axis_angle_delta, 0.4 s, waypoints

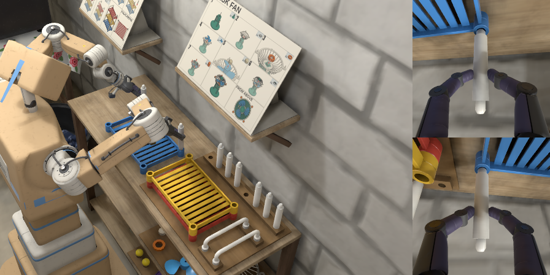R 554 -99 124, 68 7 -73, -10 100 1, 18, tips 0 -17 146, 0 17 146. L 556 202 125, 68 -10 -73, 12 99 -3, 16, tips 0 16 145, 0 -17 146. Base. Camera -288 -1378 1528, 45 58 -68, 82 -58 4

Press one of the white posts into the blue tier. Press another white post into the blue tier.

right position: 0.2 0.1 -0.5; rotation: 0.80 0.60 0.01 0.5; gripper: 0.2; thumb: 0.0 1.4 -0.6; index: 0.0 -2.1 -0.9
left position: -0.1 0.0 -0.5; rotation: -0.86 0.52 0.00 0.1; gripper: 0.1; thumb: 0.0 -2.8 -1.6; index: 0.0 4.3 -3.0
base: 0.0 0.1 0.0
